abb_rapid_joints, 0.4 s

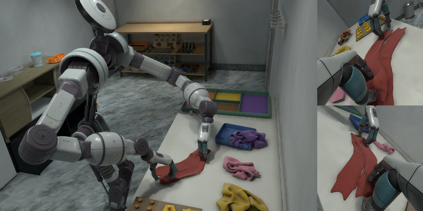R joints 12 81 -36 130 -151 36 -137, 438 -332 33, 0 0 -100, 92 40 0, 51, tips 22 21 153, 30 94 154, 6 92 154. L joints 71 25 -77 89 80 -56 -37, 625 -100 30, 0 0 -100, 2 100 0, 41, tips 21 -27 153, 30 -88 155, 6 -88 154. Torso joints 530. Base. Camera 716 -1452 1024, -21 87 -45, 98 20 -7
T_ROB_R: MoveAbsJ [11.8,81.1,-36.0,129.7,-151.1,36.3,-136.9], vmax, fine, tool0;
T_ROB_R: g_MoveTo 50.9;
T_ROB_R: Set_thumb [21.6,21.4,153.1];
T_ROB_R: Set_index [29.7,93.6,154.4];
T_ROB_R: Set_middle [5.8,91.8,154.5];
T_ROB_L: MoveAbsJ [70.7,25.4,-76.6,89.3,80.2,-55.7,-37.2], vmax, fine, tool0;
T_ROB_L: g_MoveTo 40.6;
T_ROB_L: Set_thumb [21.3,-27.3,153.1];
T_ROB_L: Set_index [29.8,-88.2,154.8];
T_ROB_L: Set_middle [5.8,-88.5,154.4];
Set_torso [529.6];
Set_base [0.0,0.0,0.0];

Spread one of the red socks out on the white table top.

T_ROB_R: MoveAbsJ [12.9,80.6,-37.6,127.9,-148.0,33.5,-142.7], vmax, fine, tool0;
T_ROB_R: g_MoveTo 35.0;
T_ROB_R: Set_thumb [21.7,29.7,153.2];
T_ROB_R: Set_index [29.7,84.1,154.4];
T_ROB_R: Set_middle [5.8,84.9,154.4];
T_ROB_L: MoveAbsJ [70.9,25.0,-76.6,88.9,81.5,-56.5,-39.7], vmax, fine, tool0;
T_ROB_L: g_MoveTo 34.6;
T_ROB_L: Set_thumb [21.9,-33.5,152.4];
T_ROB_L: Set_index [29.8,-82.7,153.9];
T_ROB_L: Set_middle [5.8,-86.5,153.9];
